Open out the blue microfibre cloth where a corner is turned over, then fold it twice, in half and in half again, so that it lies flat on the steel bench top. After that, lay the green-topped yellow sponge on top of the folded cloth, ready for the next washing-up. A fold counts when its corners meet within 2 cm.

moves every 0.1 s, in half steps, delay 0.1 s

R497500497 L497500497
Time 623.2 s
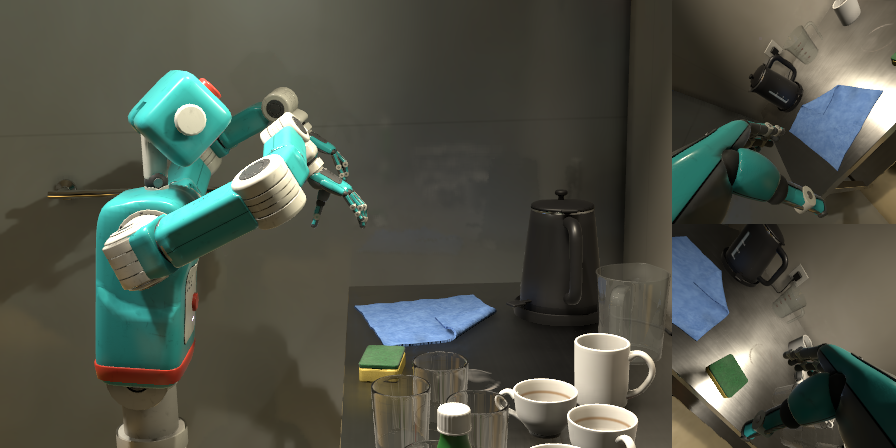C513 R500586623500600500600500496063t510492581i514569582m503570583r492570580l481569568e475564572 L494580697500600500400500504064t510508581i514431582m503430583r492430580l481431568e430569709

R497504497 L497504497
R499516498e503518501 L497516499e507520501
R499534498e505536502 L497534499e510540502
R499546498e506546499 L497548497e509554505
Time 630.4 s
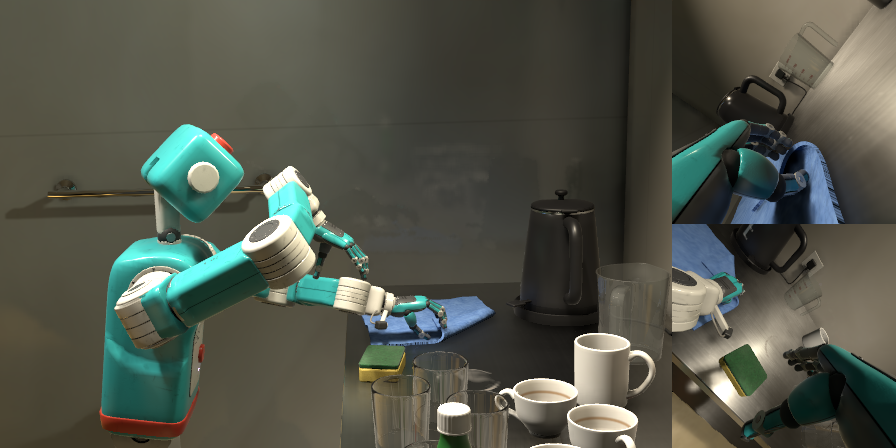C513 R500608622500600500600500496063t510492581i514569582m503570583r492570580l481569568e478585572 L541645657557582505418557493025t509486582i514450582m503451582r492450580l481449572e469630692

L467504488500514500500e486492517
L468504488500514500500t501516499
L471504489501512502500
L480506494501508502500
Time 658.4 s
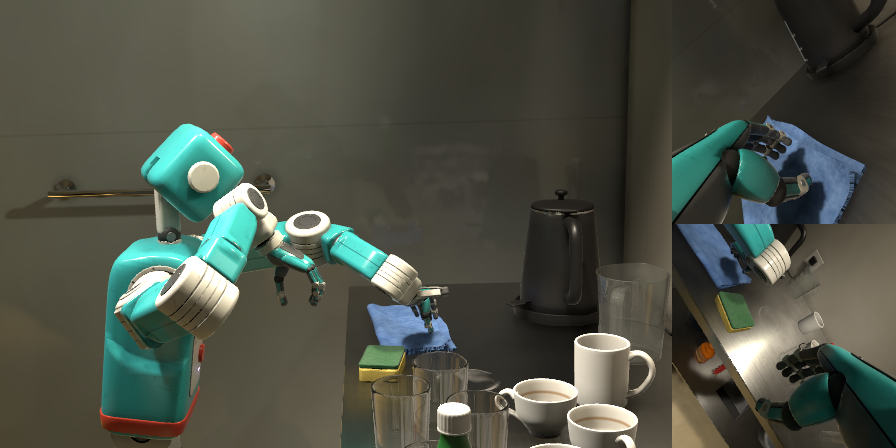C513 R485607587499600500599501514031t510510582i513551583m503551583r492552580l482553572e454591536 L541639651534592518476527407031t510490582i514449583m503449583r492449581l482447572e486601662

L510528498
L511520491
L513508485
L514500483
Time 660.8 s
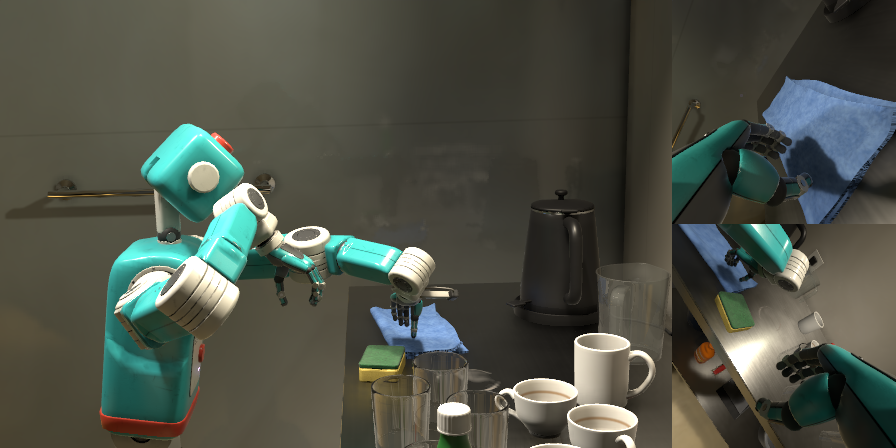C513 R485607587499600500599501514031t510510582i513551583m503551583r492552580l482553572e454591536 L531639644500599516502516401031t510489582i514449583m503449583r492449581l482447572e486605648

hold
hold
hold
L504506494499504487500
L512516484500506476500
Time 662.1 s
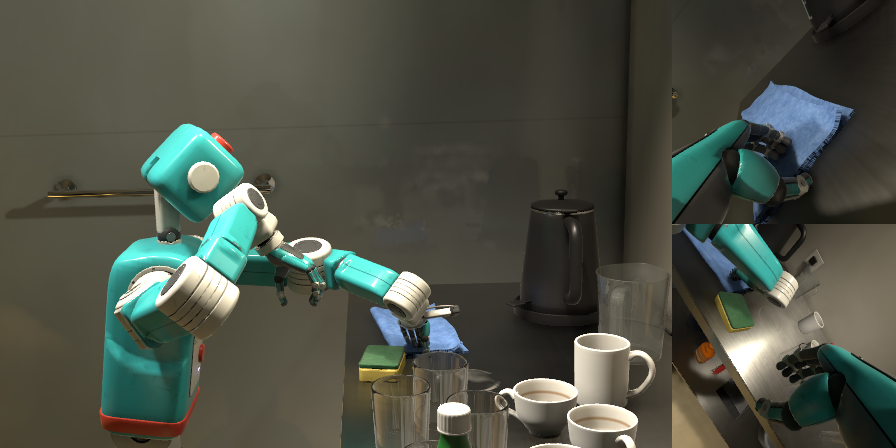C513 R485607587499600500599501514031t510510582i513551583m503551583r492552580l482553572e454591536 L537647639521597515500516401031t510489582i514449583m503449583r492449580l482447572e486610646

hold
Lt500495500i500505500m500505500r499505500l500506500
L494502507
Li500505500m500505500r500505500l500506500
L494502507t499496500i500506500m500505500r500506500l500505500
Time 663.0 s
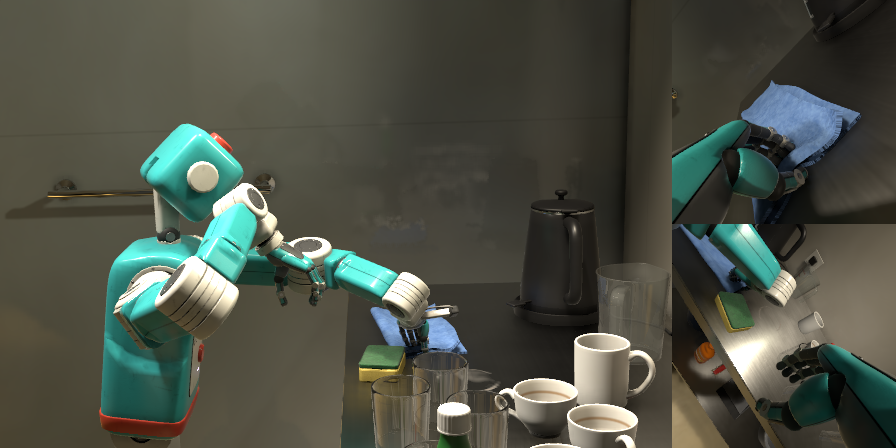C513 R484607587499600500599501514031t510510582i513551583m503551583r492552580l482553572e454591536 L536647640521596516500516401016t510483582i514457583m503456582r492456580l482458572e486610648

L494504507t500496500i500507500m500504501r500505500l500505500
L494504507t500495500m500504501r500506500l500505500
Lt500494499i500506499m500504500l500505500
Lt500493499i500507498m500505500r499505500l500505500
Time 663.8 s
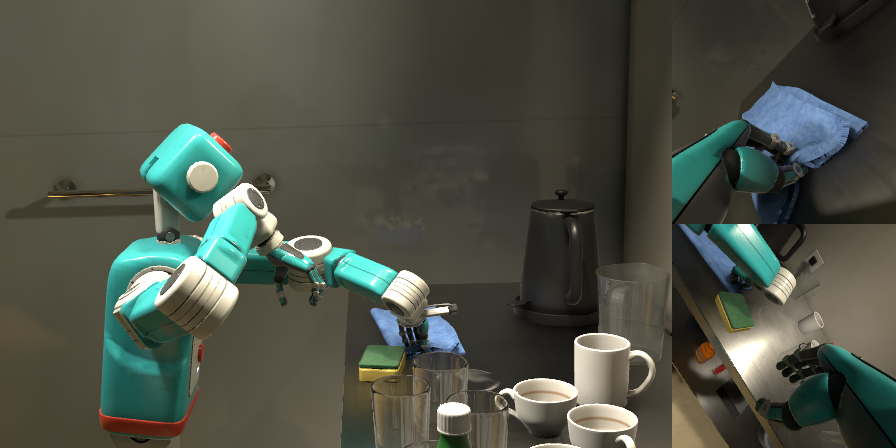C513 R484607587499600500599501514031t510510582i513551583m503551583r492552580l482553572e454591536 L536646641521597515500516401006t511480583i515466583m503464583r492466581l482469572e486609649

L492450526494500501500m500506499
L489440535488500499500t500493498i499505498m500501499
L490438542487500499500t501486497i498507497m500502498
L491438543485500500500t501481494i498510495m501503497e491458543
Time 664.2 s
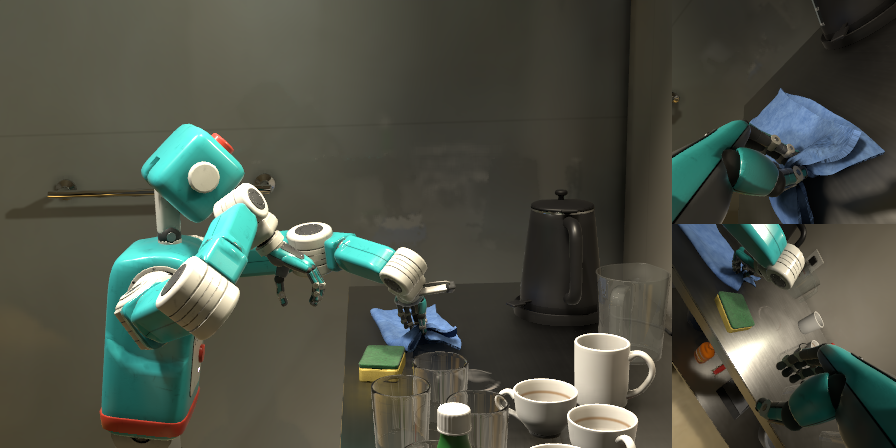C513 R485607587499600500599501514031t510510582i513551583m503551583r492552580l482553572e454591536 L536637646521597511500512401004t510482583i515468582m502469583r492472581l482470572e487604657

L491438543485500500500t502481493e485450540
L492442541487500499500i499511495e485456531
L493464525e490474513
L493488510t502483494
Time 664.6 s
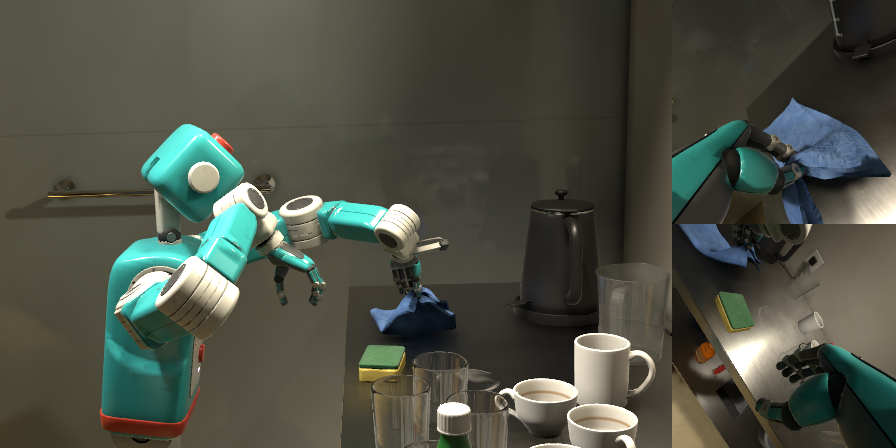C513 R485607587499600500599501514031t510510582i513551583m503551583r492552580l482553572e454591536 L535624654521598501500501400002t510479582i514468583m503467583r492472581l482470572e484594667

L496498502
hold
hold
hold
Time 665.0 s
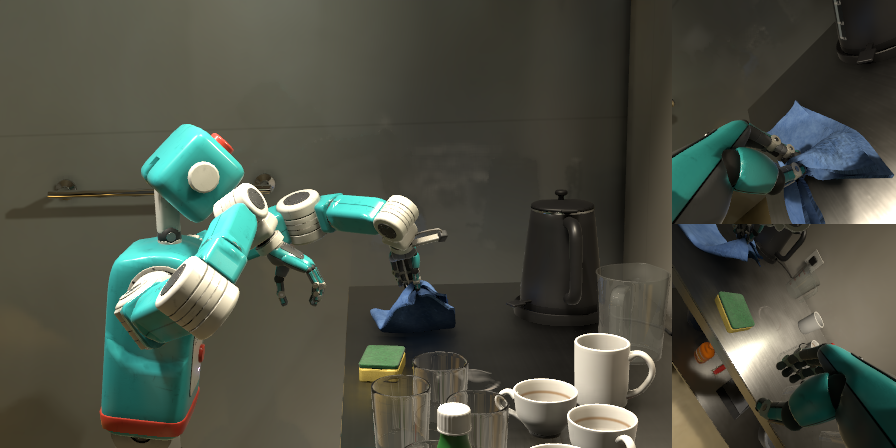C513 R485607587499600500599501514031t510510582i513551583m503551583r492552580l482553572e454591536 L534622655521598500500500400002t510479583i515468582m503468583r492472581l482470572e483592667

hold
hold
L498500501
hold
hold
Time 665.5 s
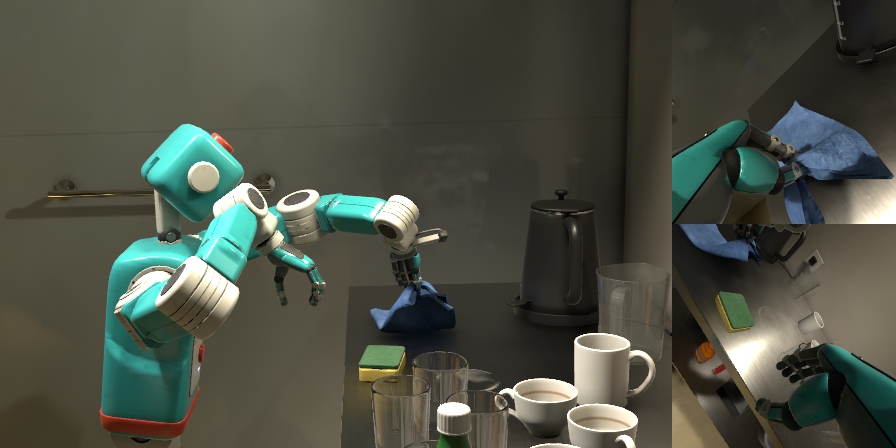C513 R485607587499600500599501514031t510510582i513551583m503551583r492552580l482553572e454591536 L535622655521598500500500400002t510479583i515468582m503468583r492472581l482470572e483592667

hold
L492506527496500500500e495498519
L489512555494500501500e487498545
L488516567492500501500e484502553
L490516566491502500500
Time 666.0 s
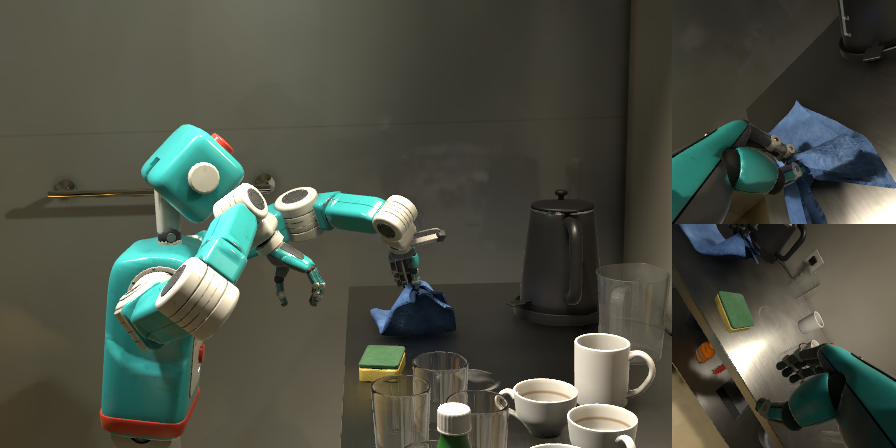C513 R485607587499600500599501514031t510510582i513551583m503551583r492552580l482553572e454591536 L534624661521598498500498400002t510479583i515468582m503468583r492472581l482470572e482592672

L490518561493502499500
L489520559494500501500
L490522552492500501500
L490524548491500500500
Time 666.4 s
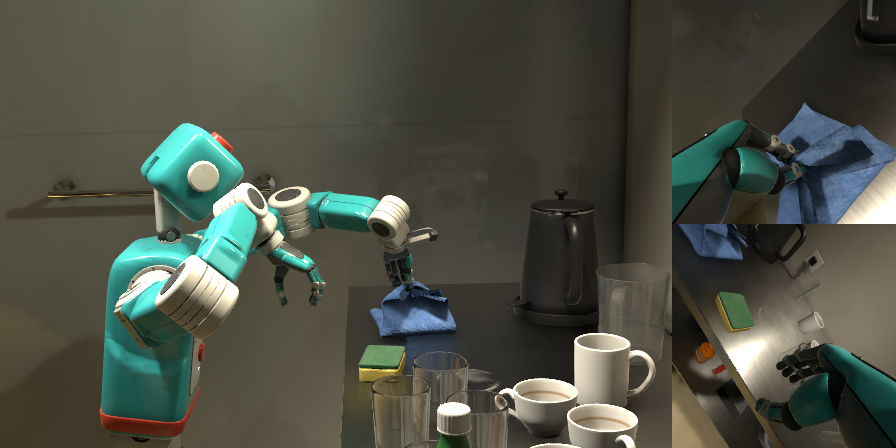C513 R485607587499600500599501514031t510510582i513551583m503551583r492552580l482553572e454590536 L532628674521598492499492400002t510479583i515468582m503468583r492472581l482470572e478594684

L491528543493500499500
L493530538493500499500
L494532536491500500500
L492530536491500500500
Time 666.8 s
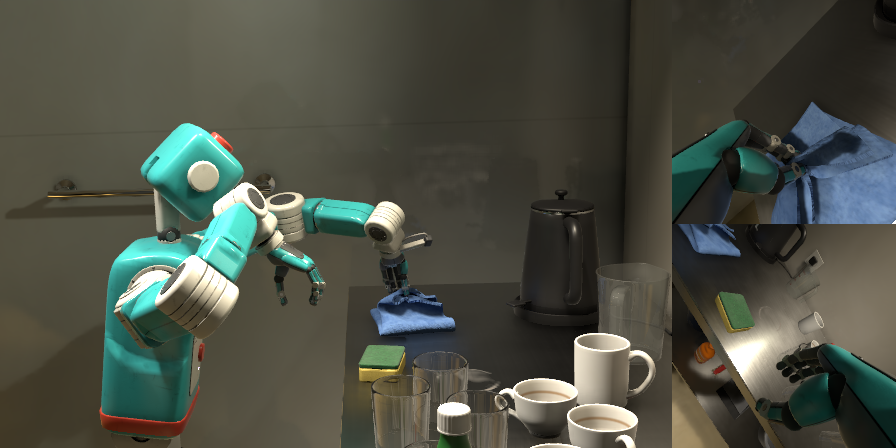C513 R485607587499600500599501514031t510510582i513551583m503551583r492552580l482553572e454590536 L531634683521597486499486401002t510479583i515469582m503468583r492472581l482470572e474597691

L492530536494500501500
L493528534494500501500
L494518522496500500500
hold
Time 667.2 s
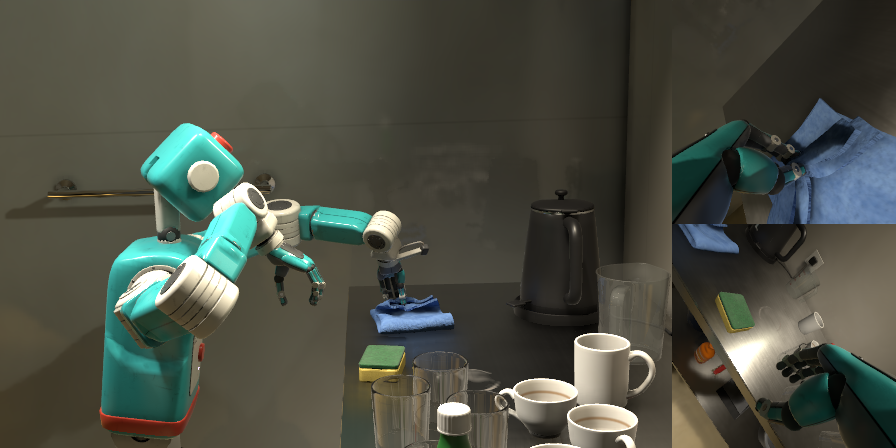C513 R485607587499600500599501514031t510510582i513551583m503551583r492552580l482553572e454590536 L531641691520596480499480402001t510479583i515469582m503468583r492472581l482470572e471601695

hold
hold
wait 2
L498498496
hold
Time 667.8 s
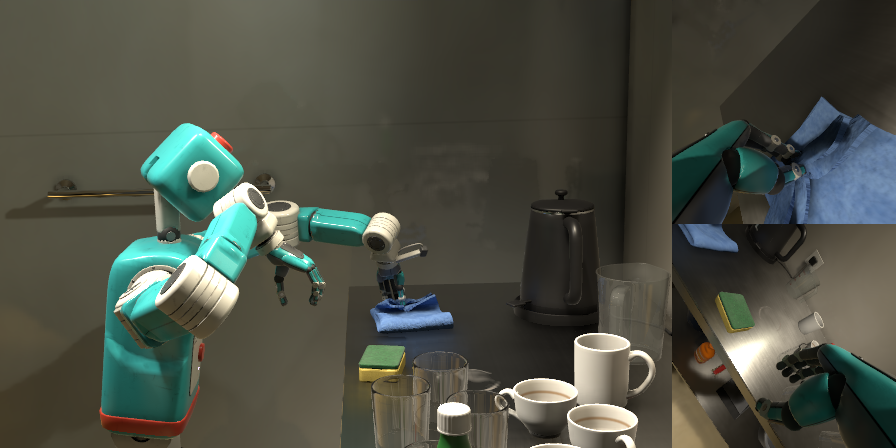C513 R485607587499600500599501514031t510510582i513551583m503551583r492552580l482553572e454590536 L530642692521596480499479402001t510480583i515469582m503468582r492472581l482470572e471602695

hold
hold
L497486499
L496474500
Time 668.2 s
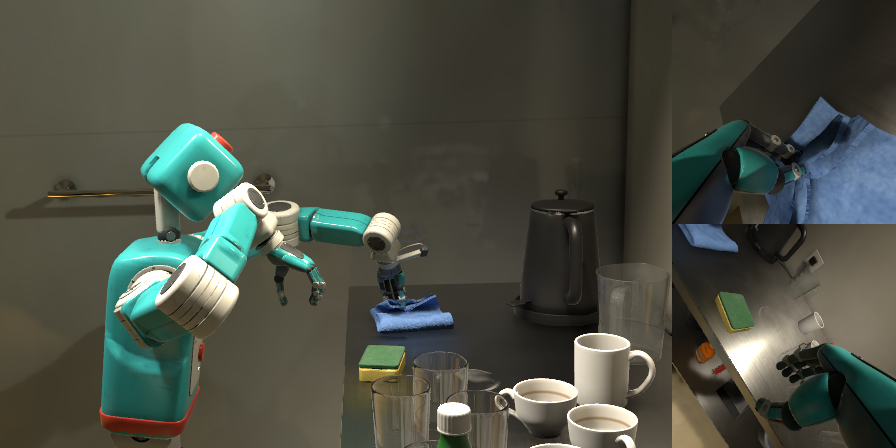C513 R485607587499600500599501514031t510510582i513551583m503551583r492552580l482553572e454590536 L531641692520596480499479402001t510479583i515469582m503468582r492472581l482470572e471602695

L496470502
L497474503
L496490506
L498508510
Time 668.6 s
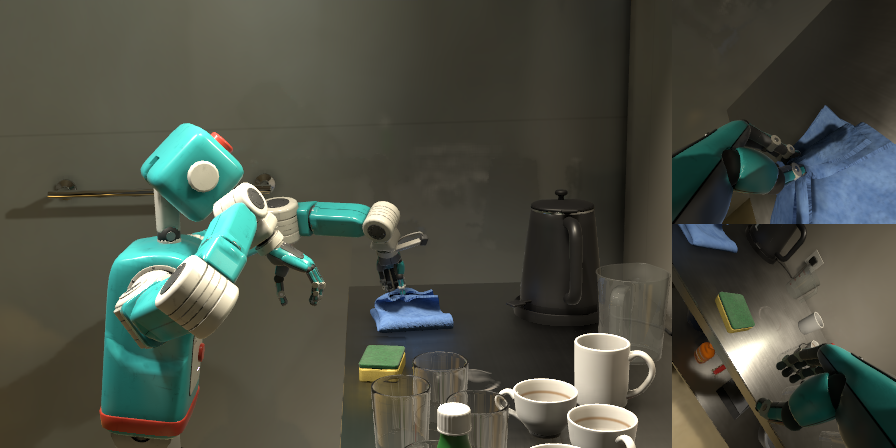C513 R485607587499600500599501514031t510510582i513551583m503551583r492552580l482553572e454590536 L531636692521596480499479402001t510479583i515469582m503468582r492472581l482470572e471600695

L499524512
L498534510
L498522505
L496508502
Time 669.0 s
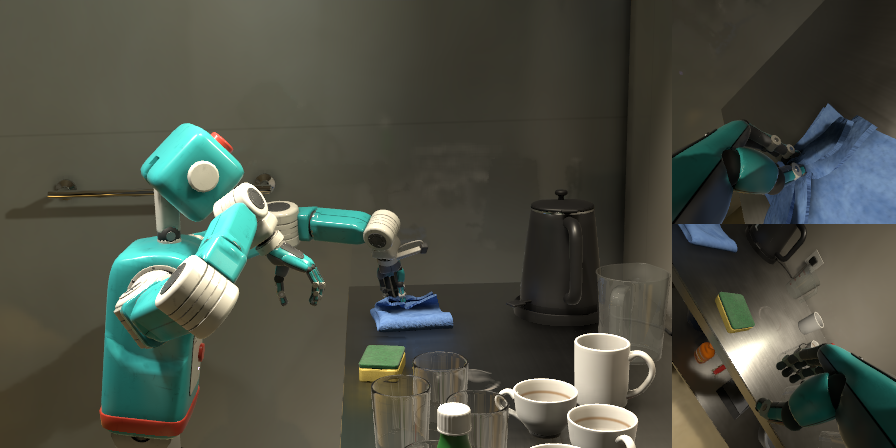C513 R485607587499600500599501514031t510510582i513551583m503551583r492552580l482553572e454590536 L531642695520596480499479402001t510479583i515469582m503468582r492472581l482470572e471602696

hold
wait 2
L497498499t501483494i498509496r500499500l500499500
L498498501t501492497i499500499m499495500r498491501l497493502
Lt500505500i500485502m499485501r499480501l497482502
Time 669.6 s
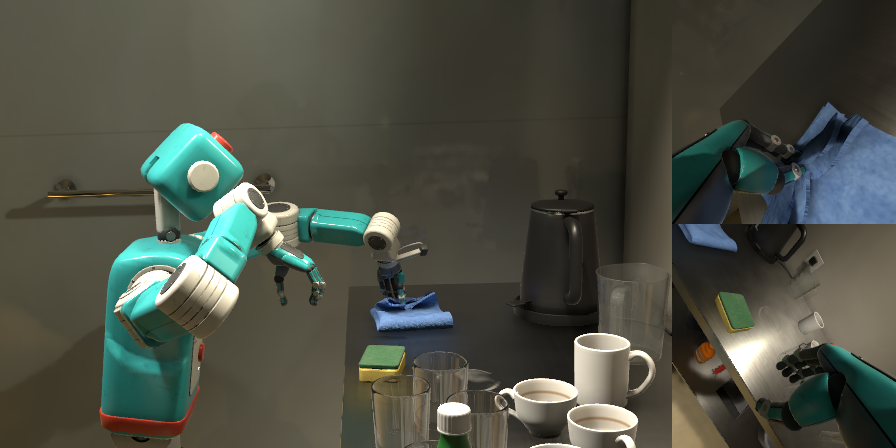C513 R485607587499600500599501514031t510510582i513551583m503551583r492552580l482553572e454590536 L531642695521596480499479402002t510480583i515469582m503468582r492472581l482469572e471602696

L496496502t500513500i501479501m499482501r500476500l499478500
L497496503t500514499i500477499m500484500r501484499
L496498506m500489499r501491499
L495498518t500504499i499494498r501495499l502494499
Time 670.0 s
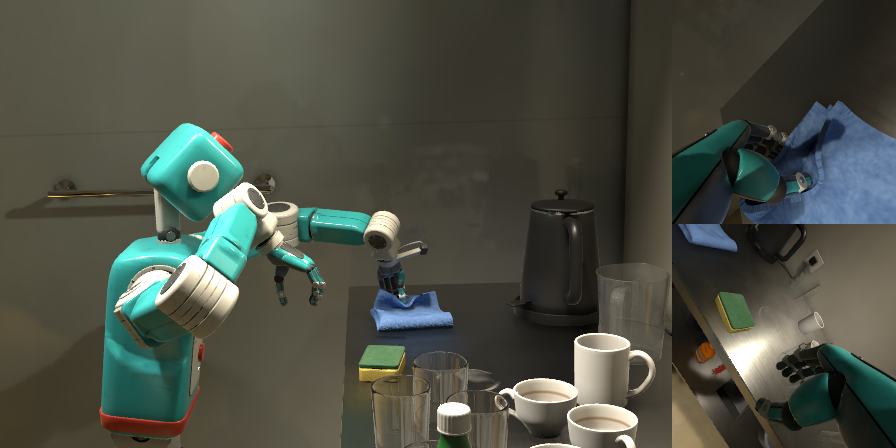C513 R485607587499600500599501514031t510510582i513551583m503551583r492552580l482553572e454590536 L531642696520596480499479402032t510491582i515449583m502449583r491449581l480448573e470602696

L493496529t500501500
L492496536
L492492536
L493468525
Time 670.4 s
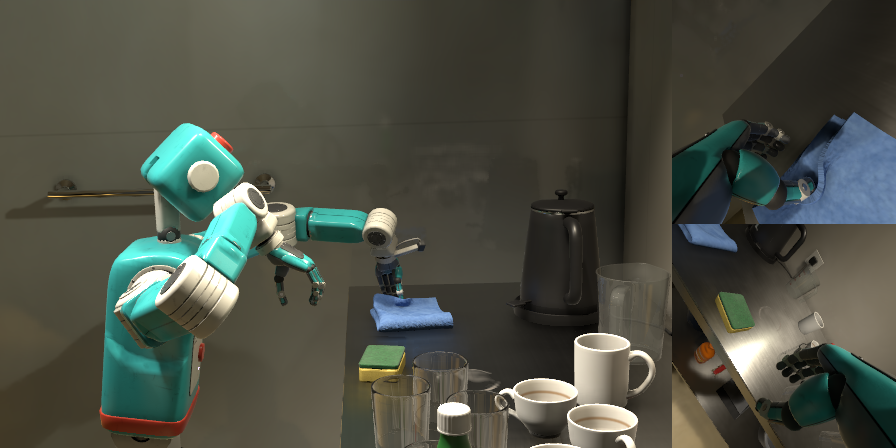C513 R485607587499600500599501514031t510510582i513551583m503551583r492552580l482553572e454590536 L530641702520596480499479402038t510493582i514445582m502445582r492445580l482443572e469603697

L496446506500502500500
L496442482503514501500
L494450457505528502500
L490464428510546502500e497478497
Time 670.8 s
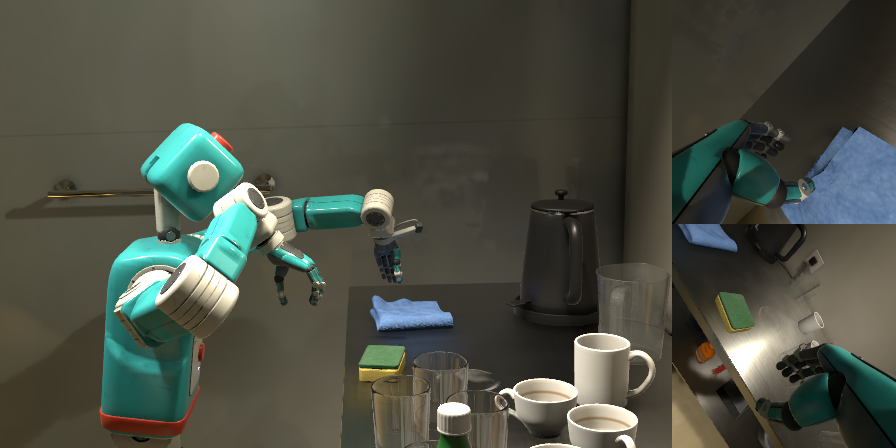C513 R485607587499600500599501514031t510510582i513551583m503551583r492552580l482553572e454590536 L530631702519596479492481402038t510493582i514445582m502445582r492445580l482443572e468600698

L489474405512560501500
L488478394512566503500
L490480393512566503500
L490480393512566503500
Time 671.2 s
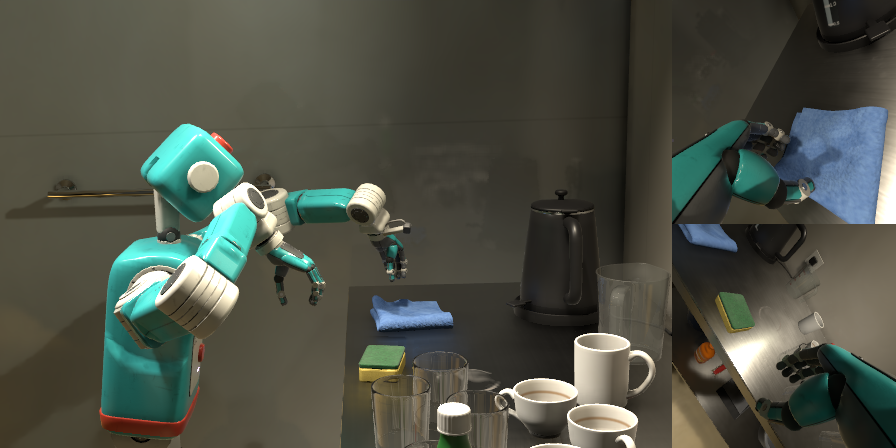C513 R484607587499600500599501514031t510510582i513551583m503551583r492552580l482553572e454591536 L528626682508598483451489414038t510493582i514445582m502445582r492445580l482443572e467596697

L487482392512566503500
L483492392512564501500e521480469
L481502392508562499500
L479506393507560497500
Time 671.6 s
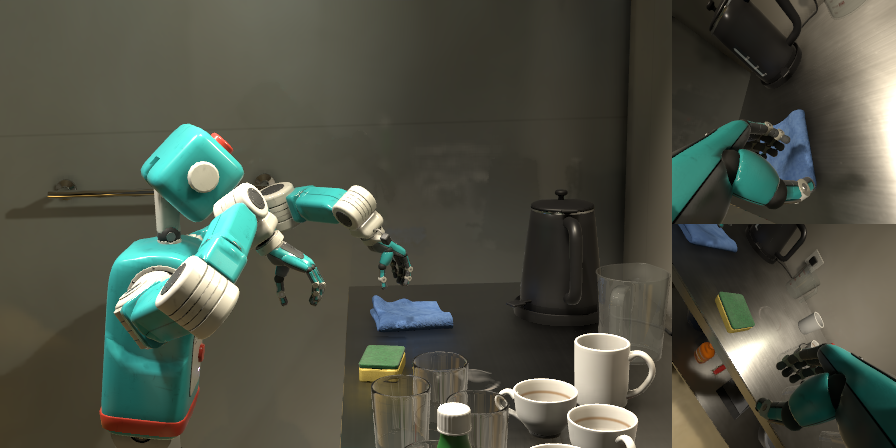C513 R485607587499600500599501514031t510510582i513551583m503551583r492552580l482553572e454591536 L525623659500600490416495446038t510493582i514445582m502445582r492445580l482443572e471592692

L478510394507560497500
L476510395505560498500
L476510395505560498500
L478510394505560496500e527498447
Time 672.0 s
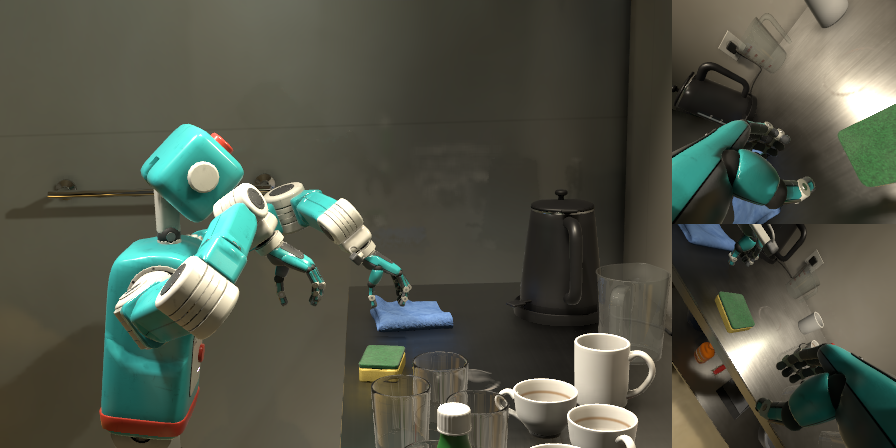C513 R485607587499600500599501514031t510510582i513551583m503551583r492552580l482553572e454591536 L520625636499600496401498489038t510493582i514445582m502445582r492445580l482443572e476591684

L478510400505556496500e524498446
L484506439504534498500
hold
hold
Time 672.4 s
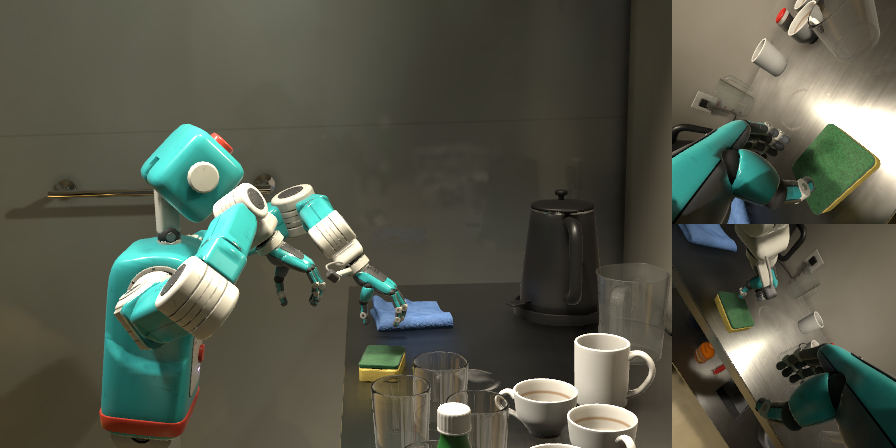C513 R485607587499600500599501514031t510510582i513551583m503551583r492552580l482553572e454591536 L516627619500600500402500521038t510493582i514445582m502445582r492445580l482443572e481591674

hold
hold
hold
L500498504
hold
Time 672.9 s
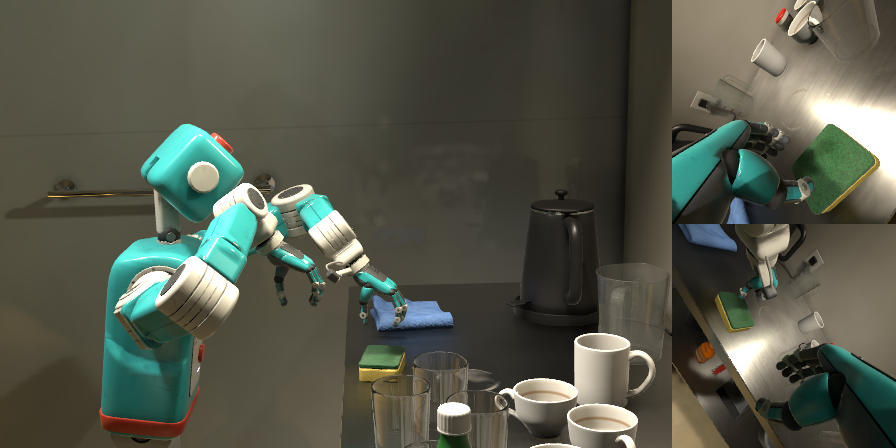C513 R485607587499600500599501514031t510510582i513551583m503551583r492552580l482553572e454591536 L516627619500600500402500521038t510493582i514445582m502445582r492445580l482443572e481591674

hold
L496500502
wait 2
Lt500504500i500495500m500498500
Lt500514499i500483497m500489499r500494500l499498499
Lt499525494i500473492m500480496r499483497l499492497
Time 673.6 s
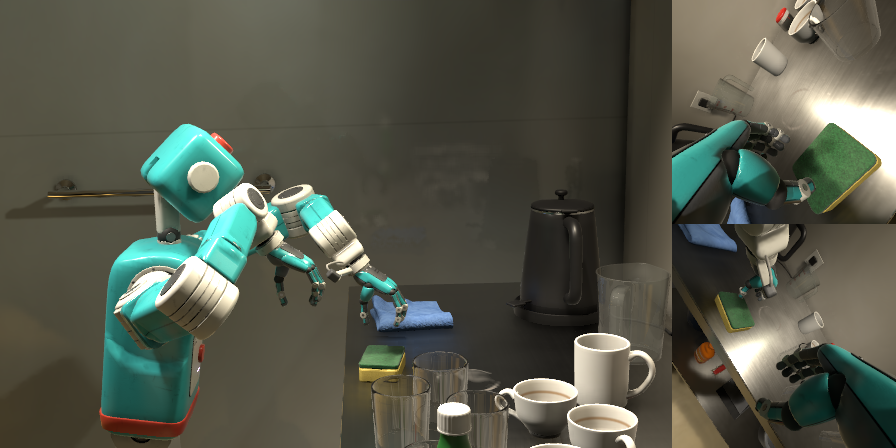C513 R485607587499600500599501514031t510510582i513551583m503551583r492552580l482553572e454591536 L517627619500600500402500520041t510495582i514443582m502444582r492445580l482443572e481591675

Lt499526489i500473488m500474491r500474492l498481490
Lt500519489i500482490m500477490r500474489l499478486
Lt501510492m500485492
Lr500491494l500492492
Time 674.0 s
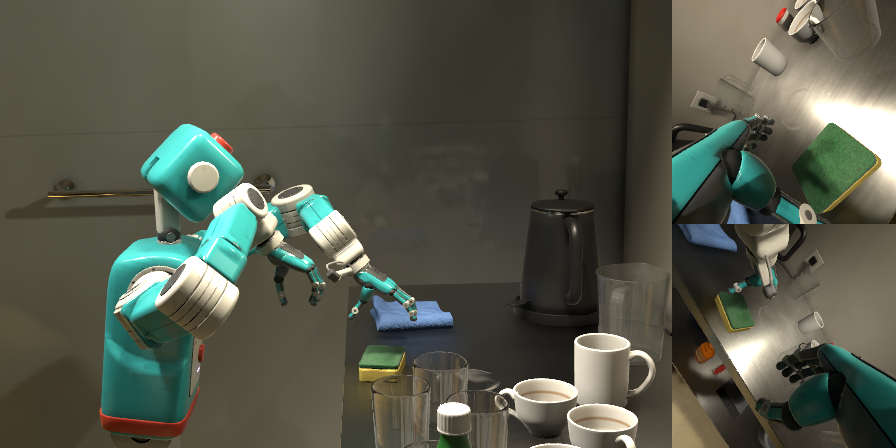C513 R485607587499600500599501514031t510510582i513551583m503551583r492552580l482553572e454591536 L517627619500600500402500520064t509521573i514414571m502416574r492417572l480423561e481591675

Ll499496495
L499502503t500498502i500505504m500505503r500504503l500501501
L497520503500502500500t500497503i500502501m500501501
L498540505t500495504i500503502m500502501
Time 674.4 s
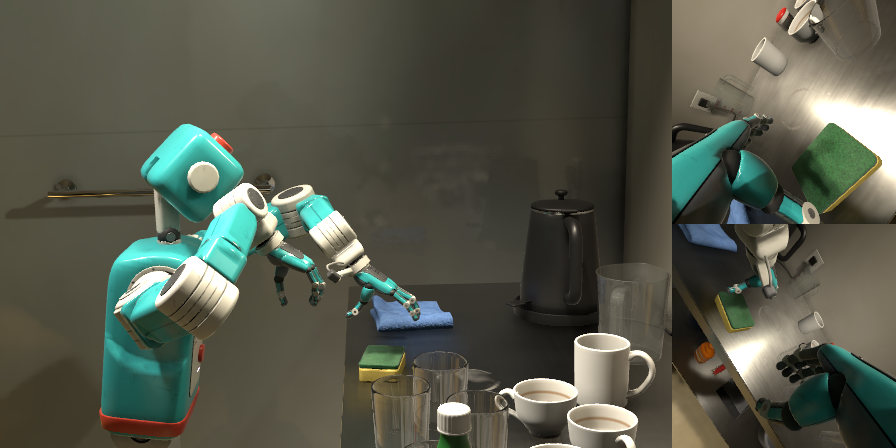C513 R485607587499600500599501514031t510510582i513551583m503551583r492552580l482553572e454591536 L517628619500600500402500521064t510524571i514415572m502414573r492414570l480420558e481591675

L499546507t500498502m500501501
L499544507499502498500t500498501i500503502m500502501l500499499
L500538504t500501499i500502502m500502502
L499534503t500500499i500501501m500501501
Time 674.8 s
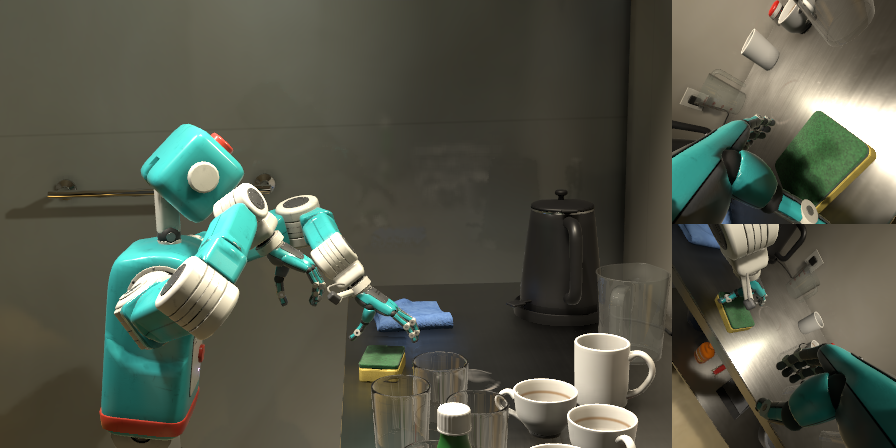C513 R485607587499600500599501514031t510510582i513551583m503551583r492552580l482553572e454591536 L517638620500600500402500522064t510520574i514417573m502416574r492417572l481421559e482596676

L498534501t500495503i500503502m500502501
L496532502t500500501i500501500m500501500
L496518502t500501500i500499500
Li500498499
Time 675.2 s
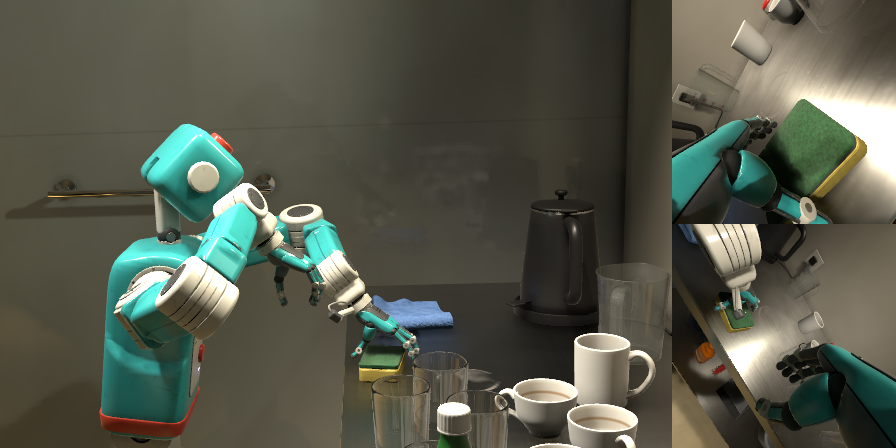C513 R485607587499600500599501514031t510510582i513551583m503551583r492552580l482553572e454591536 L517645621500600500402500522064t510519575i514419575m502418575r492417572l481420559e483600676

Lt500501499
hold
Lt500497502i500508505m500505504r500506504l501505505
Lt500488507i500513508m500511507r500512507l501511509
Li500513507m500512507r500512507
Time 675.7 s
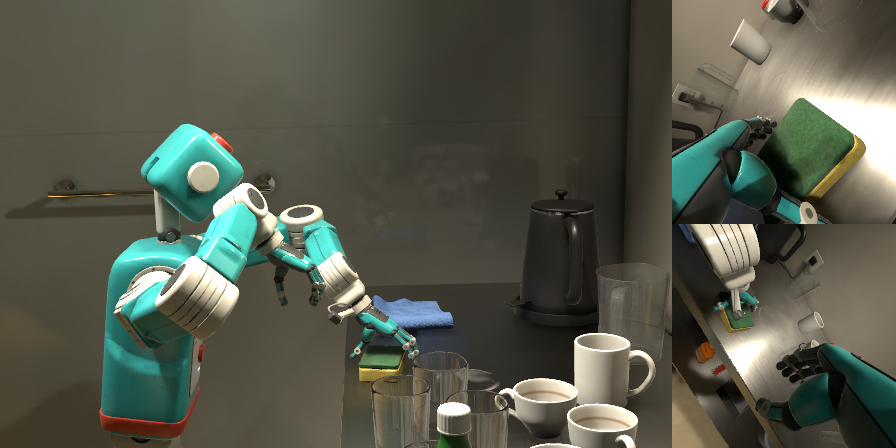C513 R485607587499600500599501514031t510510582i513551583m503551583r492552580l482553572e454591536 L517645620500600500402500522064t510519575i514421576m502420576r492420574l481423561e483601676

Li500514505m500512505r500512505l500510507
Lt500495502i500513502m500512502r500511502l500510505
Lt500487502i500508501m500511501r500507501
Li500506500m500505500r500505500l500503501
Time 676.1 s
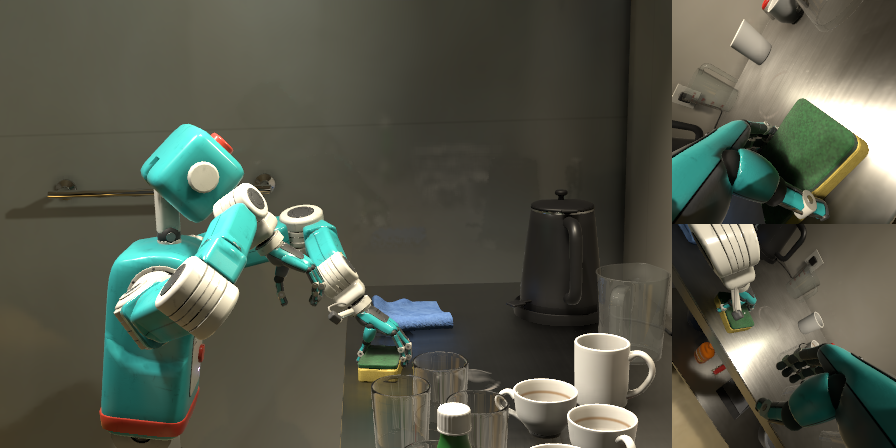C513 R485607587499600500599501514031t510510582i513551583m503551583r492552580l482553572e454591536 L517645620500600500402500522063t510509581i514437583m502435583r492435580l481436570e483601676

Lt500490501m500504500r500504500l500502501
Lt500495501i500501500m501500500r500505500l500502501
Lt500492501i500505501m500503500r500507500l501506502
Lt500485501i500508501m500504500
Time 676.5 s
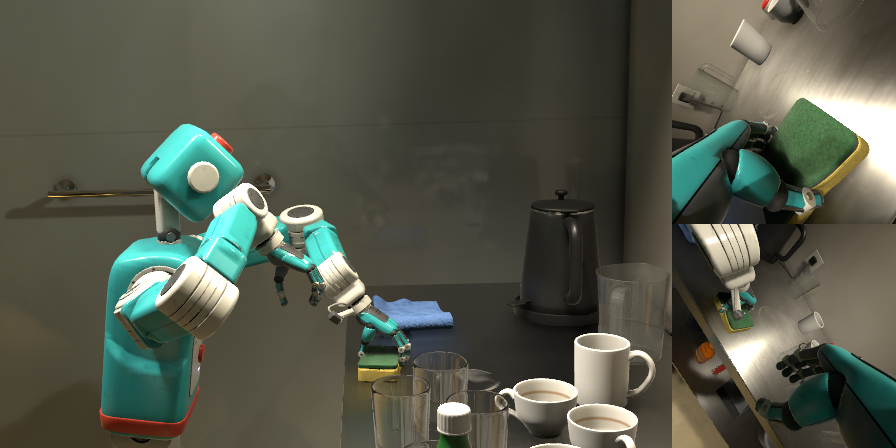C513 R485607587499600500599501514031t510510582i513551583m503551583r492552580l482553572e454591536 L517645620500600500402500522056t510503582i514438582m503438583r492439580l481439571e483601676

Lt500481501i500511501m500505500
Lt500482500i500509500r500504500l500502500
Li500508500m500503500
Lt500486499r500504500l500502500
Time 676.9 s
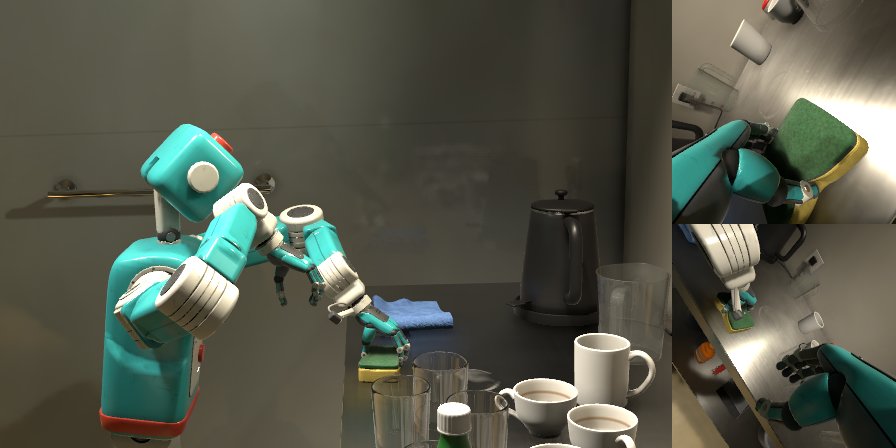C513 R484607587499600500599501514031t510510582i513551583m503551583r492552580l482553572e454591536 L517645620500600500402500522045t511497583i514442583m503442583r492442580l482443572e483601676

Lt500486499i500508500m500503500r500505500l500503500
Lt499489499i500506500
Lt499493500i500505500r500505500l500503500
L498498501t499495500i500504500m500501500l500503500
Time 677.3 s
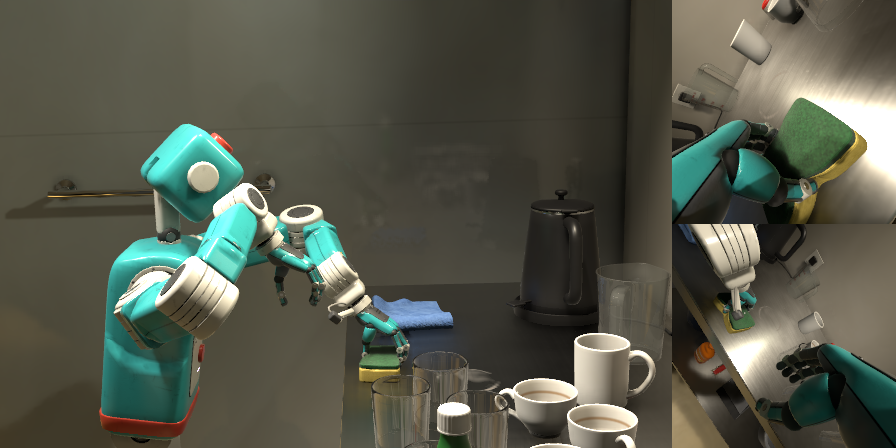C513 R485607587499600500599501514031t510510582i513551583m503551583r492552580l482553572e454591536 L517645620500600500402500522042t511495583i514443583m503443583r492444581l482444572e483601676

Lt499496500i500503500
Lt499496500i500502500
Lt499496500m500500499
L497494503
L499472512
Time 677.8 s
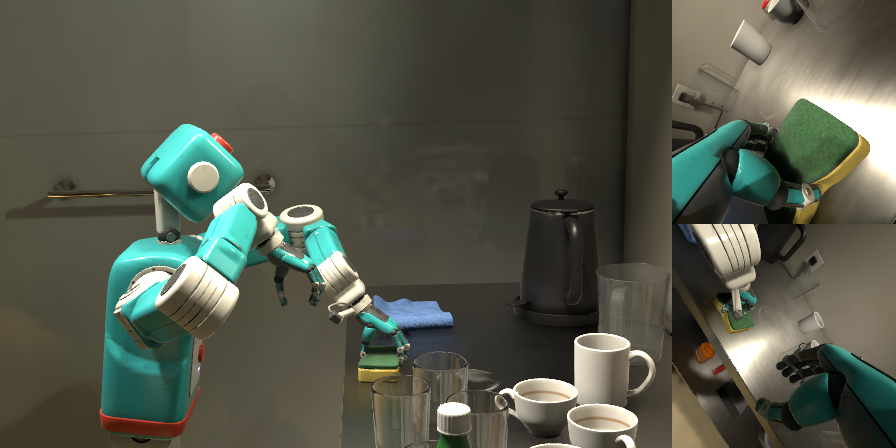C513 R485607587499600500599501514031t510510582i513551583m503551583r492552580l482553572e454591536 L517645620500600500402500522048t511500582i513442583m502443582r492445581l482446572e483600676

L502448519t499489500i500505500m500501500e490472511
L502438523t499485500i500507500m500502501e486466513
L503440523t499484500
L502462514t499488500i500505500m500502500
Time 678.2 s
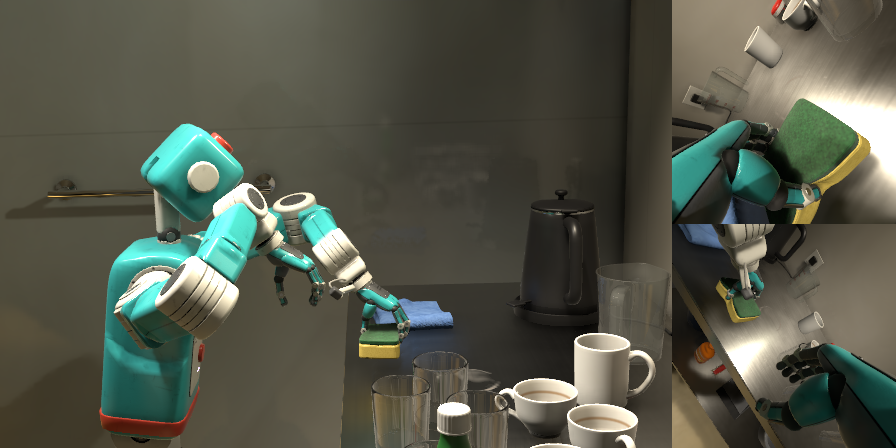C513 R484608587499600500599501514031t510510582i513551583m503551583r492552580l482553572e454591536 L518634624501600500402501522045t511498582i513443583m502444583r492445581l482446572e481595679

L498486505t499492500i500504500m500501500
Lt499494500i500503500
Lt499495500i501502500m500499500
Lt499495500
